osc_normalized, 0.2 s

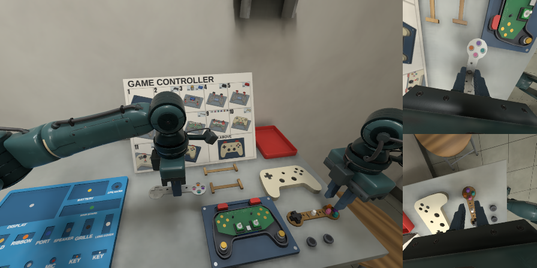R 380 -329 62, 0 0 -100, -99 -16 0, 22. L 401 60 84, 0 0 -100, -99 -11 0, 19. Base. Head 0 36. Camera 117 0 447, 81 0 -58, 0 -100 0

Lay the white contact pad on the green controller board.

[0.000, 0.000, 0.000, 0.000, 0.000, 0.000, 0.60, -0.056, -0.204, -0.004, 0.003, -0.001, 0.057, 0.74, 0.000, 0.000, 0.000, 0.000, 0.000]
